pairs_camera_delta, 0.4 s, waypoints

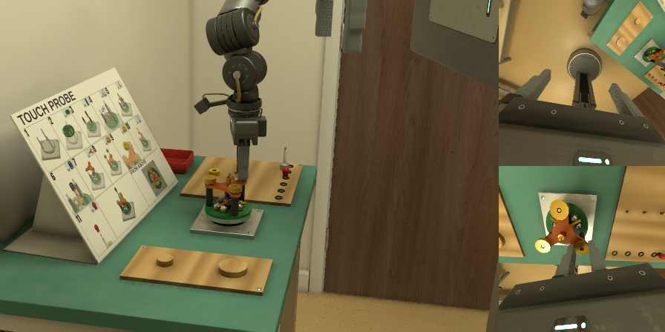R -14 10 1416, -3 94 34, -10 -34 93, 25. L 111 -166 871, -3 94 34, -18 -34 92, 110. Camera 592, 3 -94 -34

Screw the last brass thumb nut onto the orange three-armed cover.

R: position x=+0 y=+1 z=+0 rotation rx=-1.6 ry=+54.6 rz=+19.9 grip=-9 | L: position x=+0 y=+0 z=+0
